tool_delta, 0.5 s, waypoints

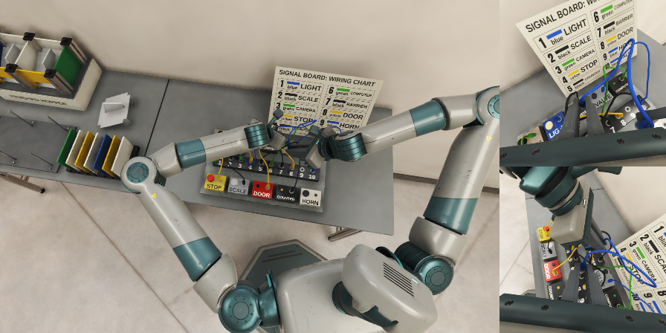R 147 898 397, -48 82 32, 56 1 83, 12. L 100 948 491, 32 82 48, 83 1 -56, 13. Base. Camera 1157, 0 94 35, 100 0 0

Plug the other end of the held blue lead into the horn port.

R493491523500500499488 L500500500500500500487 B500500500
